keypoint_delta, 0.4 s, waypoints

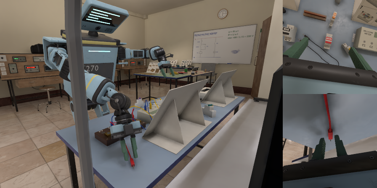R -45 358 490, 20 87 -45, 91 1 41, 26. L 223 146 1219, 36 87 -34, -69 0 -72, 110. Base. Camera 390, 0 24 97, 100 1 0

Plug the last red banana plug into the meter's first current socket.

R497533527509461453511461447 L500500500 B500500500
